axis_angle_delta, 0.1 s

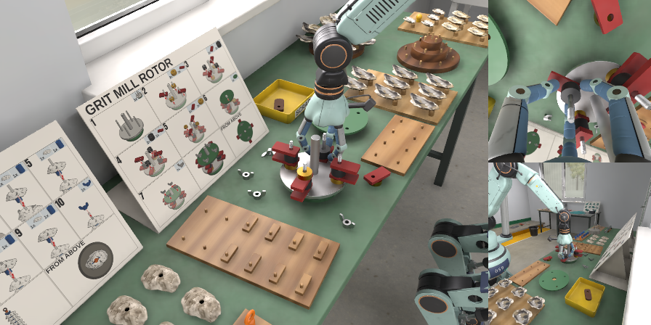R 442 162 801, 0 0 -100, 1 100 0, 39, tips 0 -27 146, 23 14 146, -25 14 146. Base. Camera 200 930 1441, 39 -66 -65, -88 -47 -6

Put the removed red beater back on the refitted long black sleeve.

gripper: 5.3; thumb: 0.0 -0.7 0.0; index: 0.7 0.3 0.0; middle: -0.4 0.3 0.0
base: 0.0 0.0 0.0
